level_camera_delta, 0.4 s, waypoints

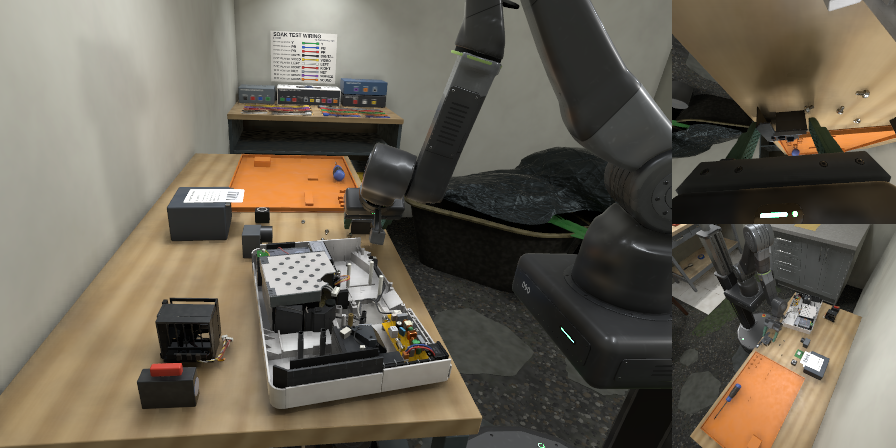R 81 352 794, -6 73 68, -100 0 -8, 69. Camera 379, 2 41 91, 100 -5 0

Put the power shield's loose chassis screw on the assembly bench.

R500486495499501500507
